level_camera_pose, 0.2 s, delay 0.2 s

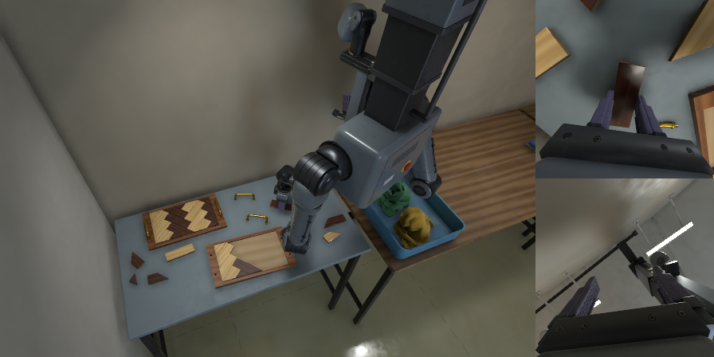R 370 748 1132, -21 -98 4, -69 12 -72, 94. L 119 1276 963, 0 100 0, -29 0 -96, 38. Camera 1305, 3 75 66, 100 -4 0
R593687533479402504431512428094 L530819491500600500471500404038

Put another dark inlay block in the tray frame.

L525813483500600500469500405035
